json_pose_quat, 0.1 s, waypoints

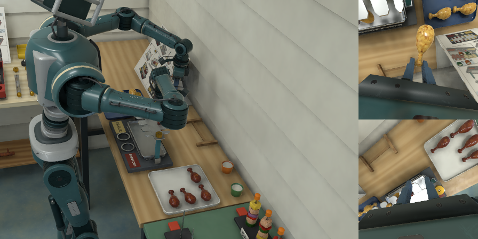R 414 -116 197, 24 -6 -97, -34 -94 -2, 34. L 532 143 187, -6 10 -99, 40 91 7, 20. Base. Camera -150 -1492 1209, 33 76 -56, 93 -34 9
{"right": {"position": [0.414, -0.116, 0.197], "rotation": [0.010, 0.977, -0.175, 0.123], "gripper": 0.034}, "left": {"position": [0.532, 0.143, 0.187], "rotation": [0.038, -0.204, -0.977, -0.045], "gripper": 0.020}, "base": [0.000, 0.000, 0.000]}

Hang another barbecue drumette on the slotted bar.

{"right": {"position": [0.460, -0.185, 0.148], "rotation": [0.048, 0.878, -0.468, 0.090]}, "left": {"position": [0.505, 0.074, 0.145], "rotation": [0.002, -0.017, -1.000, -0.004], "gripper": 0.017}}
